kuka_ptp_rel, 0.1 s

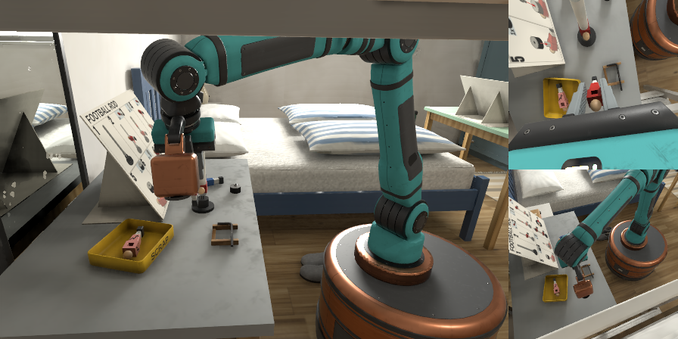R joints -40 17 84 -16 91 -59, 651 423 159, 2 -34 -94, -98 -18 5, 25. Camera 451 1026 414, 11 -92 -37, -99 -12 2

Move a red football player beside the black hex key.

PTP_REL {A1 -1.39, A2 1.16, A3 0.01, A4 -2.01, A5 -0.04, A6 1.57}
GRIP(0.0)
